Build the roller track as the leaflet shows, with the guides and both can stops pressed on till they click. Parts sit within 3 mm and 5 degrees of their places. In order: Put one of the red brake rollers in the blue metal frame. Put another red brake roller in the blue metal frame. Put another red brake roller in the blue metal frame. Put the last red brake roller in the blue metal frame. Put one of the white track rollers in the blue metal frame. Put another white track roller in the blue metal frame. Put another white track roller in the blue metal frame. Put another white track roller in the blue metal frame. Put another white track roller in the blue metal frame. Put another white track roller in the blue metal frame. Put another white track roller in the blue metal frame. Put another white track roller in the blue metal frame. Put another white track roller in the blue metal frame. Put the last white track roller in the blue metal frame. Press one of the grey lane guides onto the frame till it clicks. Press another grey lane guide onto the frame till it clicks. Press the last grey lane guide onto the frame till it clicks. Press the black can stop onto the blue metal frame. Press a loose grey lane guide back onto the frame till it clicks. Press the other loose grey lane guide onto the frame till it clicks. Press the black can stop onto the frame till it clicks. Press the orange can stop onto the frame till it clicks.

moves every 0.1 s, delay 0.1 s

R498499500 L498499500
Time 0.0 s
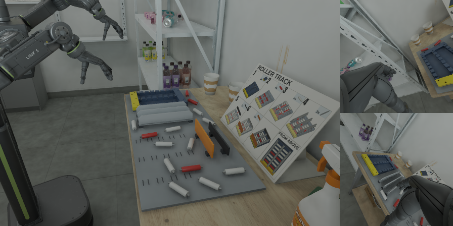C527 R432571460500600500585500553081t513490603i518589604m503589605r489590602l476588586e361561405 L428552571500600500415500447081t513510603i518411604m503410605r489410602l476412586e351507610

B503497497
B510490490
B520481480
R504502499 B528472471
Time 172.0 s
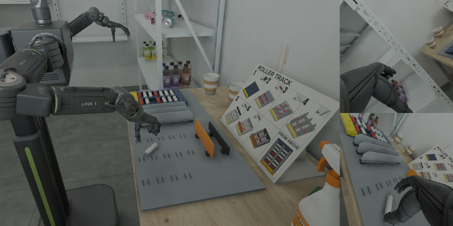C527 R480614430500600501580499559054t512506604i520574605m505572605r492534556l482532550e403550374 L428562629530595509408531474081t513510603i518411604m503410605r489410602l476412586e329565616

R501495500500544499500t501509499i500495500m500497499r500500499l500501500
R502497499500544499500t500499500m500499500r499500500
R501499499500545499500t500501500i500497500m500498500
R501502499500545499500t501512498i499492499m500493499r500500499
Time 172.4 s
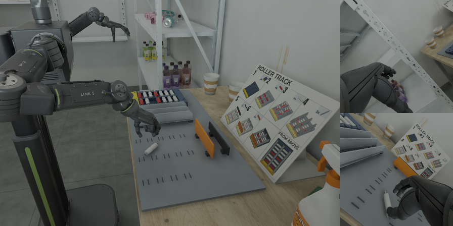C527 R480612430500600500600500509036t513516604i520564605m505564605r492534555l482533550e407551375 L428562629530595509408531474081t513510603i518411604m503410605r489410602l476412586e329565616

R501505499500543499500t500501500i500499500m500499500r501500500
R500511499500533500500t500506499i500497499m500497499
R500515499499522500500t500495501i501502501m500501501r500500501
R499513499499512500500t500497501
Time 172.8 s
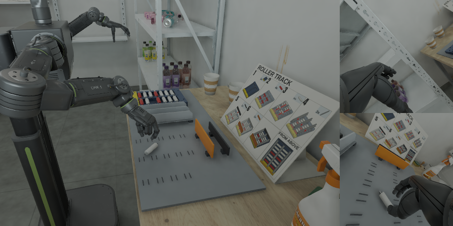C527 R480615430501600501594500466025t513522604i520559605m505560604r492534555l482533550e418549377 L428562629530595509408531474081t513510603i518411604m503410605r489410602l476412586e329565616

hold
hold
hold
R499500500
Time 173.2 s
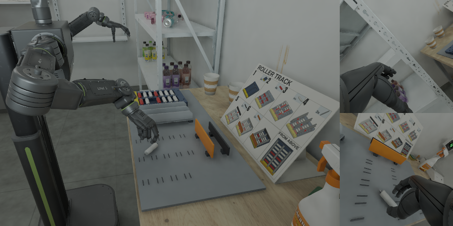C527 R480617429501600500591499459031t513518605i520561606m505561605r492534556l482533550e420549378 L428562629530595509408531474081t513510603i518411604m503410605r489410602l476412586e329565616

hold
hold
R503501498
R506504496
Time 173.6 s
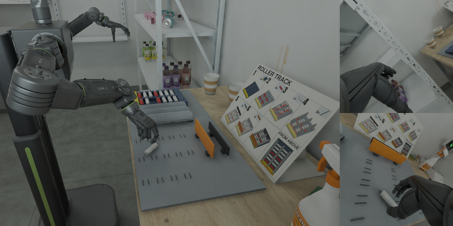C527 R480617430501600500591499459031t513518605i520561606m505561605r492534556l482533550e420549378 L428562629530595509408531474081t513510603i518411604m503410605r489410602l476412586e329565616

R509508495500499500500
R509513496
R506517497
R502519498
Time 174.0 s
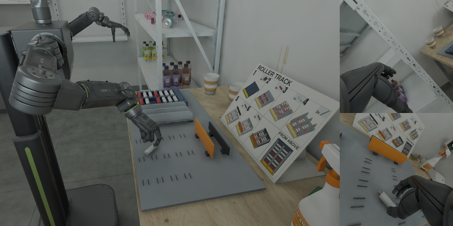C527 R483620428501600500591499460031t513518605i520561606m505561605r492534556l482533550e422549379 L428562629530595509408531474081t513510603i518411604m503410605r489410602l476412586e329565616

R500516499
R499512499
hold
R499503500
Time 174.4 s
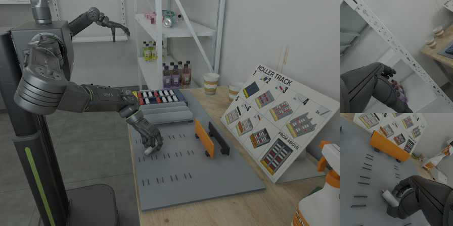C527 R484625428501600500592499460031t513518605i520561606m505561605r492534556l482533550e424549380 L428562629530595509408531474081t513510603i518411604m503410605r489410602l476412586e329565616

R499501500
hold
hold
Rt500504500i500495500m500497500
R499501499t500506500i500493500m500495500
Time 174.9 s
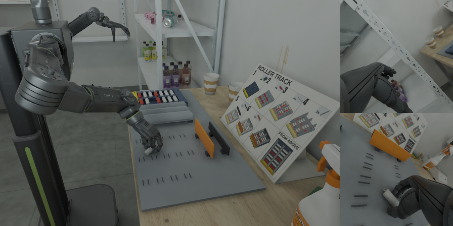C527 R484626428501600500592499460030t513518605i520561606m505561605r492534556l482533550e425549380 L428562629530595509408531474081t513510603i518411604m503410605r489410602l476412586e329565616

Rt500506500i500493500m500495500
Rt500505500i500493500m500495500
Rt500505500i500493500m500495500
Rt500501500i500498500m500495500
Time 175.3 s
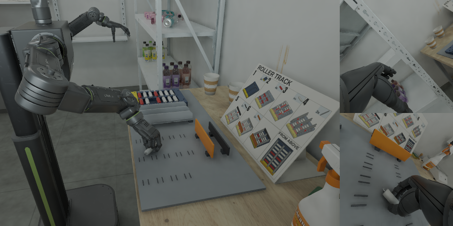C527 R484626428501600500592499460017t513524605i521553606m505554605r492534556l482533550e425549380 L428562629530595509408531474081t513510603i518411604m503410605r489410602l476412586e329565616

Ri499499499m500494500
Rm500494500
Rt500507499i499494499m500499499
Rt501512497i499492499m500498498r500500498l500500499
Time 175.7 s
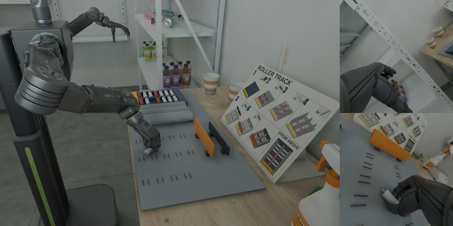C527 R484626428501600500592499460015t513523605i520552606m505549606r492534556l482533550e425549380 L428562629530595509408531474081t513510603i518411604m503410605r489410602l476412586e329565616

Rt501516495i499491498m500496497l500500498
Rm499494497r500500497
Ri499491497l501500498
Rr500500498l501501498
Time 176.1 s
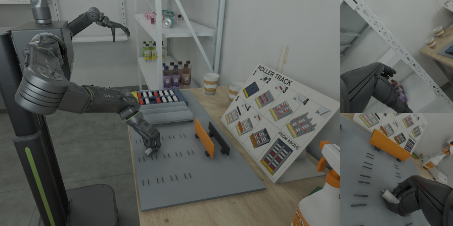C527 R484626428501600500592499460013t512525605i521551606m505551605r492534553l482533547e425549380 L428562629530595509408531474081t513510603i518411604m503410605r489410602l476412586e329565616

Rr500500498
hold
Rt503514496i498492497r500500498l500500498
hold
